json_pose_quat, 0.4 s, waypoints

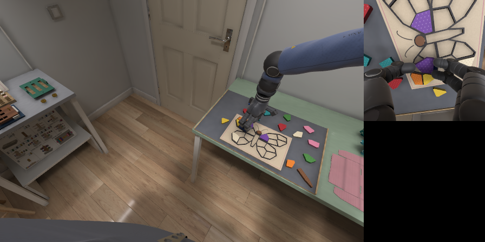R 794 -47 47, 1 0 -100, -89 45 -1, 36, tips 0 -31 158, 15 28 160, -15 28 160. Camera 129 31 714, 60 29 -75, 43 -90 0
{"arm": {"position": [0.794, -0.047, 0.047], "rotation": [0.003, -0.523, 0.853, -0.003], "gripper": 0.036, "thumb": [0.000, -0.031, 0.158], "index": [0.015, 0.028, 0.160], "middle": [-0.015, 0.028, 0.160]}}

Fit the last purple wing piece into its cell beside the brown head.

{"arm": {"position": [0.779, -0.065, 0.038], "rotation": [0.000, -0.651, 0.759, -0.002], "gripper": 0.021, "thumb": [0.000, -0.027, 0.157], "index": [0.015, 0.026, 0.159], "middle": [-0.015, 0.024, 0.159]}}
